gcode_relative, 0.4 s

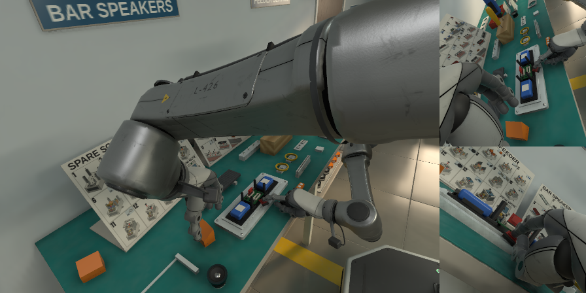R 496 199 -10, 59 -13 -79, 78 -16 61, 0, tips 27 85 102, 31 120 130, 6 44 70, -10 41 63. L 566 486 218, 0 0 -100, -21 98 0, 66, tips 12 -10 134, 26 -92 135, 7 -92 135, -11 -44 71. Base. Camera 347 744 565, 48 -73 -49, -86 -49 -11

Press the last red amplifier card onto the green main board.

T1 G91 G1 X-1.2 Y-0.5 Z-0.1 A0.3 B-0.2 C1.4 S0.0
T1 M100 (index) -0.4 -1.3 -0.1
T2 G91 G1 X0.0 Y0.0 Z0.0 A0.0 B0.0 C0.0 S66.4
